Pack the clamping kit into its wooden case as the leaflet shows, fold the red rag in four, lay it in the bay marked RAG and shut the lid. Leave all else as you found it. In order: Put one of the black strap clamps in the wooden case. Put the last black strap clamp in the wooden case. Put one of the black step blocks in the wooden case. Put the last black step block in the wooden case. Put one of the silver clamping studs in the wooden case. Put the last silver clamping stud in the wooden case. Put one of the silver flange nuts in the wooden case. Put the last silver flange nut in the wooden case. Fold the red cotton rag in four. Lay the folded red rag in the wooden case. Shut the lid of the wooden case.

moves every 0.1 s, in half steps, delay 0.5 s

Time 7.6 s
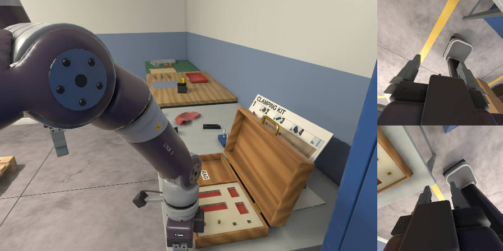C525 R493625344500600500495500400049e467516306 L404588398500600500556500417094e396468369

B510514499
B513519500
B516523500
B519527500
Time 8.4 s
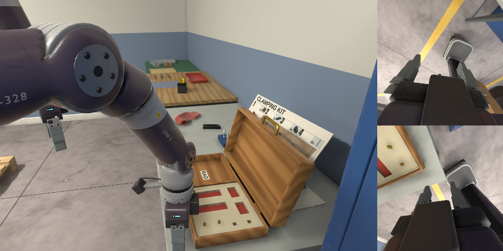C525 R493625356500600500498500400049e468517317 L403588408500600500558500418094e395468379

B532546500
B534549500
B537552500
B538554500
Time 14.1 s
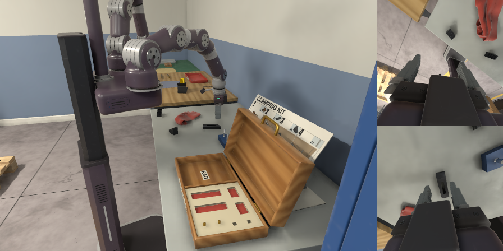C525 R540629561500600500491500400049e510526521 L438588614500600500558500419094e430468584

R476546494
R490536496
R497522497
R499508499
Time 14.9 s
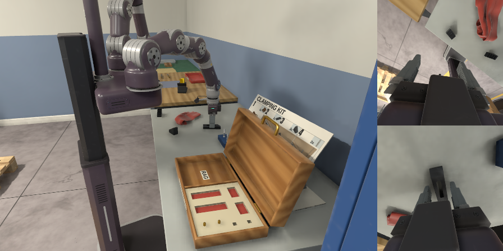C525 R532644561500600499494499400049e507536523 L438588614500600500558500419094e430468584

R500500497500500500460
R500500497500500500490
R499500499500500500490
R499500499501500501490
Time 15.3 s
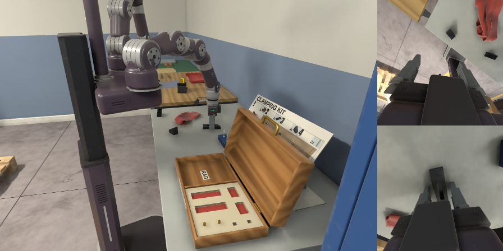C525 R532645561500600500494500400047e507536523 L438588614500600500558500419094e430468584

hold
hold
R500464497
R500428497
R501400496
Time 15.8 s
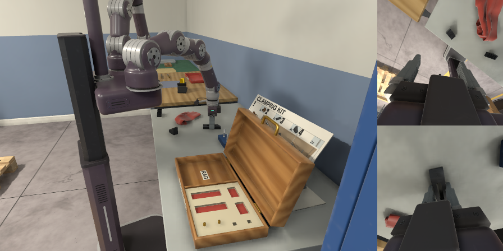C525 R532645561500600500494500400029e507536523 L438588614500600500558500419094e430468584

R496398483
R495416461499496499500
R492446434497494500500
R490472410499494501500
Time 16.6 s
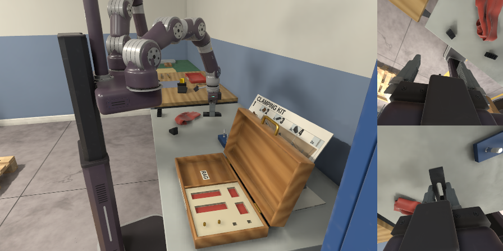C525 R531623553501600500496500400029e506512519 L438588614500600500558500419094e430468584

R484494386499492501500
R486494385499492501500
R486494385497494500500
R484496383499494499500
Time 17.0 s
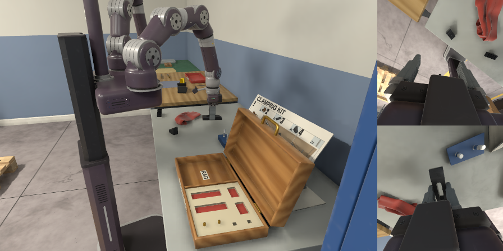C525 R529621530501600501501501400029e509502509 L438588614500600500558500419094e430468584

R486496385500492500500
R486494385499492501500e516492417 Le501500501
R489494387499494501500e497496405 Le503500503
R494494387500496500500e486500399 Le503500503
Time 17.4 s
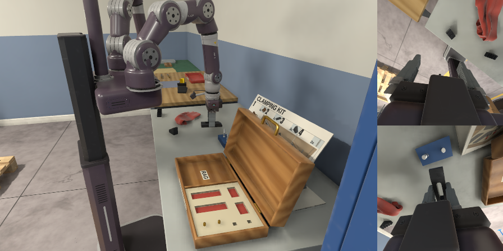C525 R526621507500600500506500400029e513497497 L438588614500600500558500419094e430468584

R500494387500496500500
R504496385
R510498385
R510498385
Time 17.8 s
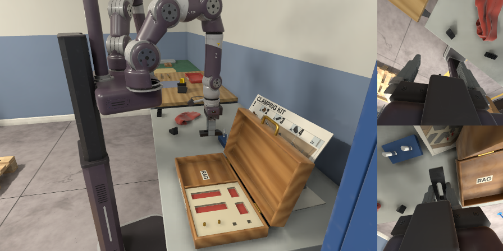C525 R523621483500600500511500401029e517495480 L438588613500600500558500419094e430468585

R507498385
R498500385
R489502387497498500500
R479504389
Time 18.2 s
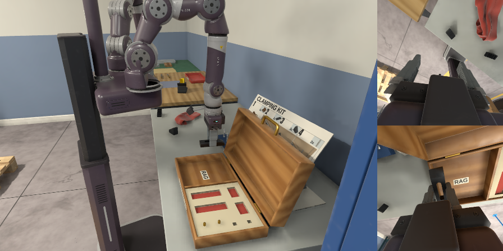C525 R523621460500600501513501401029e518496459 L438588613500600500558500419094e430468585

R469506391497496500500
R463506391499496499500
R461510397497496500500
R468522420
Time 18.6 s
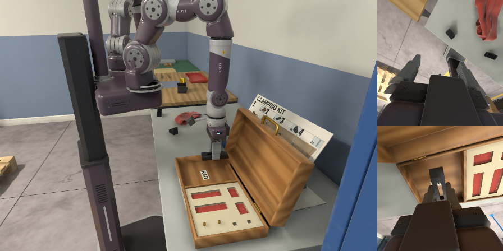C525 R523622437500600501514501401029e516497438 L438588613500600500558500419094e430468585

R479532446499498501500
R489524471
R498508487
hold
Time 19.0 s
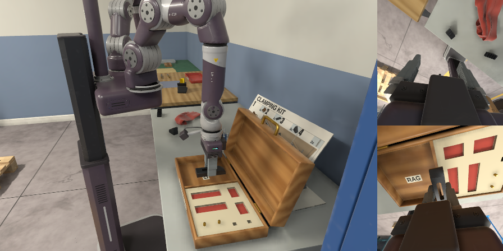C525 R516625415500600501517501401029e510500419 L438588613500600500558500419094e430468585

hold
hold
hold
hold
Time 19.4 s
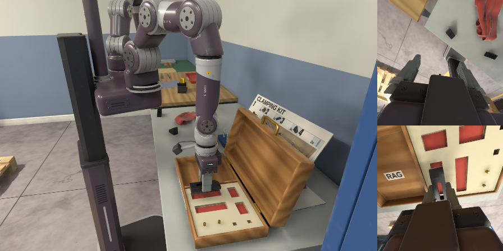C525 R513630407500600501518501402029e507505412 L438588613500600500558500419094e430468585

hold
R497498503
R499498504
hold
hold
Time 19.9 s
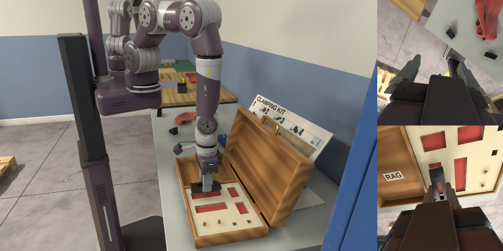C525 R513630407500600500518500402029e507505413 L438588613500600500558500419094e430468585

hold
R499512504
R502526507499502499500
R502520507
R500506503
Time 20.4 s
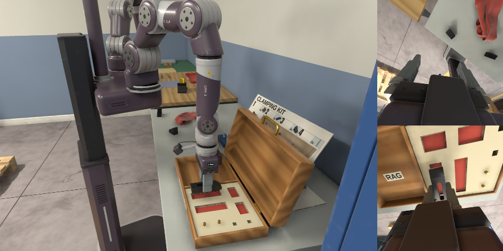C525 R513630408500600500518500402029e507505413 L438588613500600500558500419094e430468585

R499498501500500500500
hold
hold
R500496500
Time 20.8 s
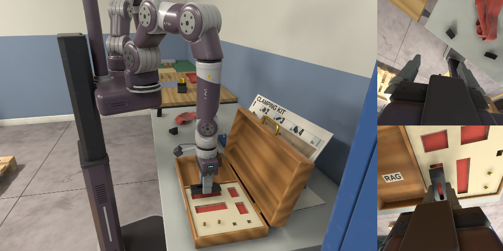C525 R514634409500600500517500401029e507509415 L438588613500600500558500419094e430468585

hold
hold
R503496497491500495500
R505498494485500489500
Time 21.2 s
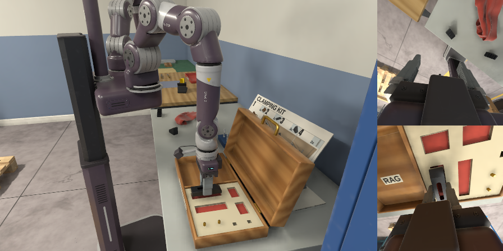C525 R514635409500600500517500401029e507509415 L438588613500600500558500419094e430468585

R501502499488500492500
R496504502
R497504500
R497502500
R494500503
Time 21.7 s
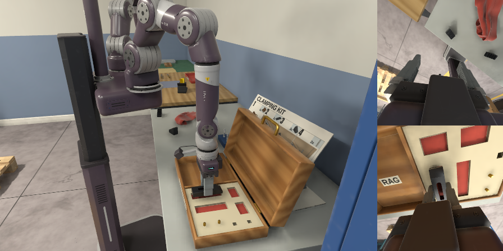C525 R515635408504600495517494402029e502511420 L438588613500600500558500419094e430468585

R490498508
hold
R493498505503500503500
R494504503510500507500
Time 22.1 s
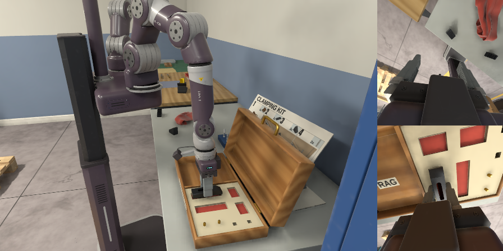C525 R514637408505600493517492402029e500513423 L438588613500600500558500419094e430468585

R494508503515500511500
R497512500
R501512496504500501500
hold
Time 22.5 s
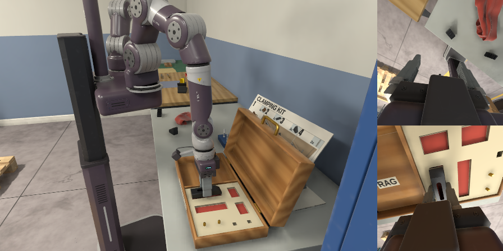C525 R514637409504600494517493402029e499513423 L438588613500600500558500419094e430468585

hold
hold
hold
R501500496
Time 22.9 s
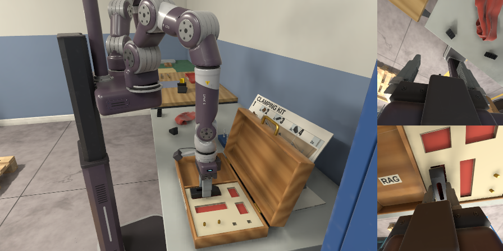C525 R513637409500600500517500401030e507512414 L438588613500600500558500419094e430468585

R504490496499500499500
R507486493491500495500
R506486497485500492500
R501494501488500492500
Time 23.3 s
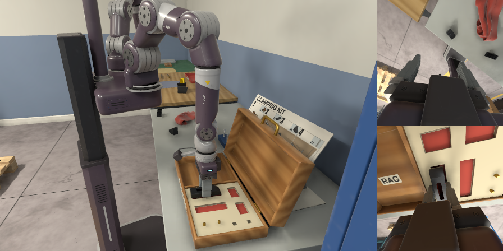C525 R513637409500600500517500401029e507512414 L437588614500600500558500419094e430468585

R497502503
R497506503
R497504500
R494500503
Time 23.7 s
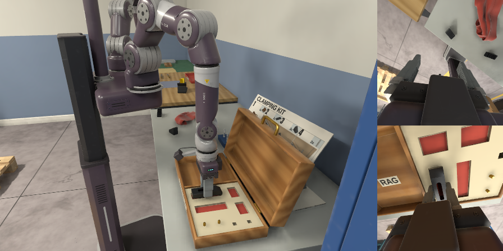C525 R515636408503600495517495402029e502511420 L438587613500600500558500419094e430468585

R489498506
R490498508
R492500506503500503500
R493504505510500507500
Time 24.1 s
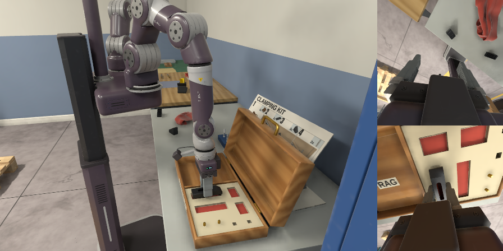C525 R514637408505600493517492402029e500513423 L438588613500600500558500419094e430468585

R493508505515500511500
R496510502512500508500
R497510500
hold
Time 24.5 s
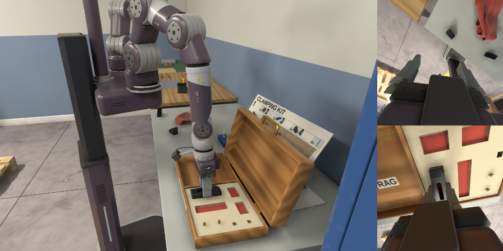C525 R514637409505600493517492402029e499513423 L438588613500600500558500419094e430468585

hold
hold
hold
R496504502501500501517
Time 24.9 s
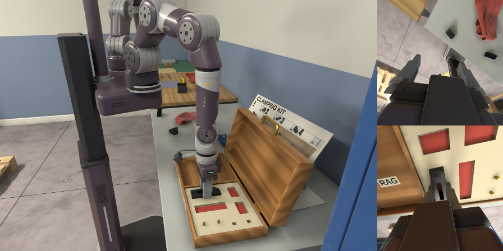C525 R514638409501600500517500401029e507513414 L438587613500600500558500419094e430468585

hold
hold
hold
hold
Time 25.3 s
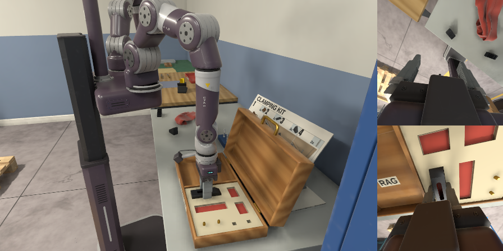C525 R514638409501600500517500401029e507513414 L438588613500600500558500419094e430468585

hold
R499504499
hold
R499500499
R499478499
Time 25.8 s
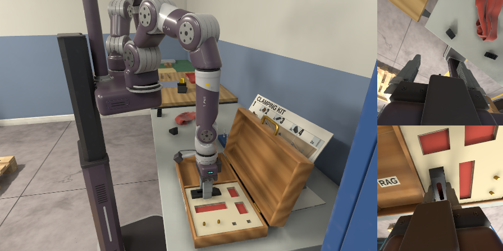C525 R514638409501600500517500401029e507513414 L438588613500600500558500419094e430468585

R499450501
R505430512500502500500
R510430531500506500500
R523454561500510500500
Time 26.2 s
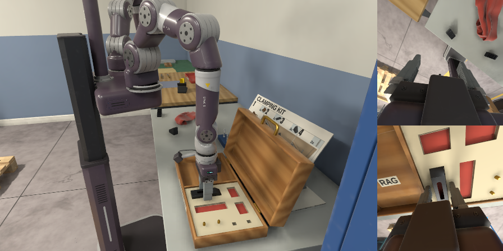C525 R514638409501600500517500401046e507513414 L438588613500600500558500419094e430468585

R534484590500514500500
R537498606501518501500
R534500609501520501500
R526502602500526500500
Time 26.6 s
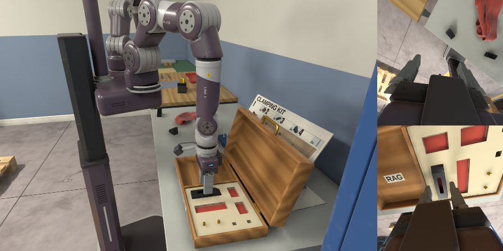C525 R514628410501600500516500401046e508501417 L438588613500600500558500419094e430468585

R519502592501532499500
R513502587503536497500
R508502583501538499500
R508502583501540499500
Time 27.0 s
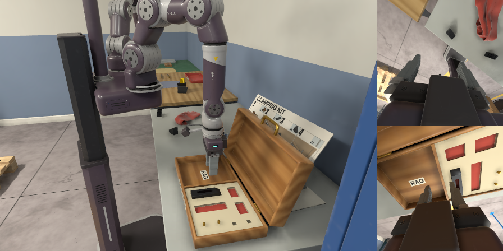C525 R522624432500600499503499400046e514499435 L438588613500600500558500419094e430468585

R506502586501540499500e526500569
R503504583500540500500e526502569 Le501500499
R506504583500540500500e509504570 Le500502497
R507502582500540500500e488506567 Le500502497
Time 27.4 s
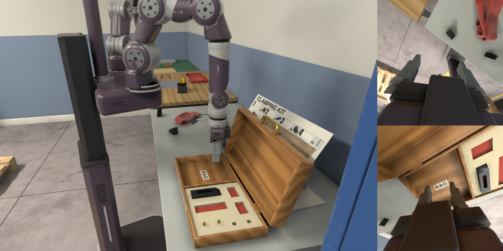C525 R526624448500600499482499402046e515499451 L438588613500600500558500419094e430468585

R510498582500540500500e483504563
R510498582500540500500e482506562 Le501502501
R510498584501540499500
R510498584501540499500
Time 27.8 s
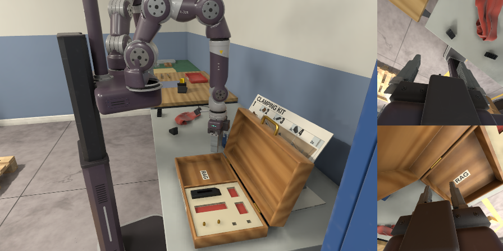C525 R528625467500600500451500413046e519500466 L438588613500600500558500419094e430468585

R511500583501540499500
R517502577501538499500
R524502572501538499500
R536502568501532501500
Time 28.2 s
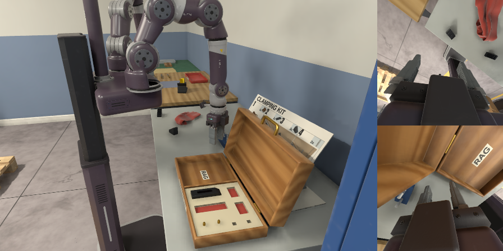C525 R530625482500600499431499428046e516501479 L438588614500600500558500419094e430468585

R550502561501524501500
R571504553503516500500
R587504544501508499500
R598506537501506499500
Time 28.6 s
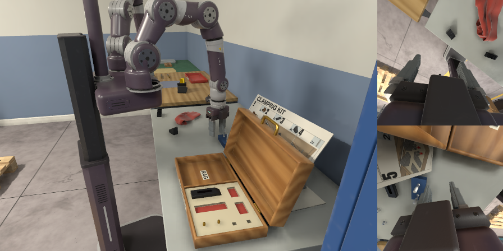C525 R533625499500600499413500450046e514503490 L438588614500600500558500419094e430468585

R604506534
R598510532501504499500
R588510528501504499500
R555508514
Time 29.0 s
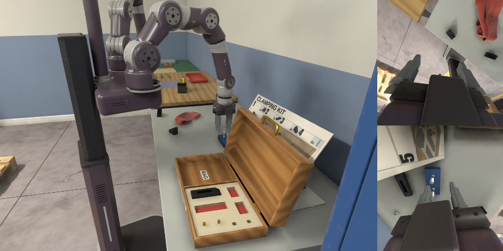C525 R545626512499600499407499464046e519510494 L438588614500600500558500419094e430468585

R521502503
hold
hold
hold
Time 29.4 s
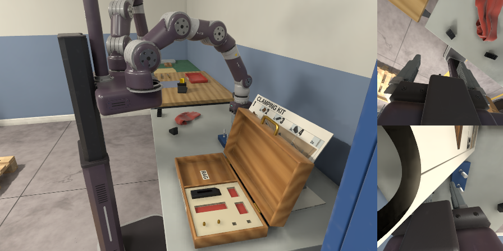C525 R568628520499600499405499468046e526524496 L438588614500600500558500419094e430468585

hold
hold
hold
hold
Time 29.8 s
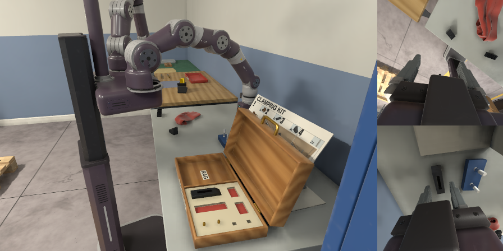C525 R571629521499600500405499468046e527526496 L438588614500600500558500419094e430468585

R498498496
hold
hold
hold
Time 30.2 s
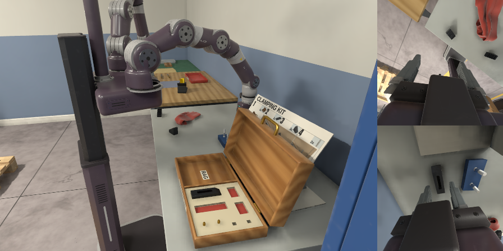C525 R571629521500600500405500468046e527526496 L438588614500600500558500419094e430468585

R500534503501502499500
R503568508
R502580507
R502564504
R500538500
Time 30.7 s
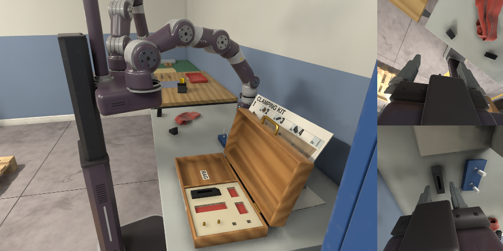C525 R571629521500600500405500468046e527526495 L438588614500600500558500419094e430468585

R499514499
hold
R499500499500500500500
hold
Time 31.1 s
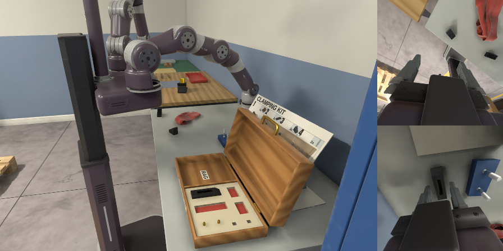C525 R572642522500600500405500469046e528540497 L438588614500600500558500419094e430468585

R500498497
R500496497500500500460
R499498499500500500460
R499498499500500500460
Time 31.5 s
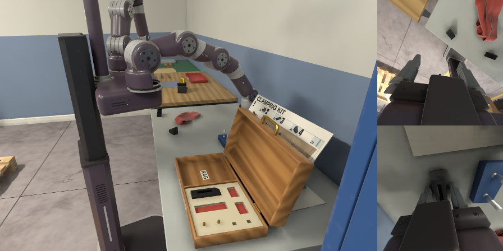C525 R572645523500600500405500469046e528542497 L438588614500600500558500419094e430468585

R499498499501500499490
R499498499501500499490
R499498499500500500490
hold
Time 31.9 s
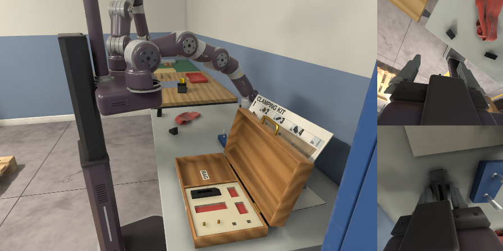C525 R572645523500600500405500469030e528542497 L438588614500600500558500419094e430468585

hold
hold
hold
R500466497
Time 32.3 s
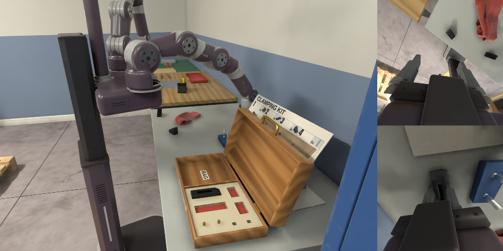C525 R572645523500600500405500469030e528542497 L438588614500600500558500419094e430468585

R500430497
R497402497
R488398495
R470412486
R448432477
